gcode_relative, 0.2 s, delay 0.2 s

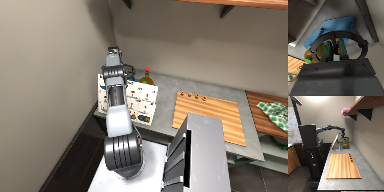R 347 -569 177, 0 0 -100, 84 -54 0, 19. Base. Head -75 52. Camera -40 94 836, 16 -59 -79, -97 -26 0

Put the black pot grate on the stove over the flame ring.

G91 G1 X-0.2 Y0.1 Z12.8
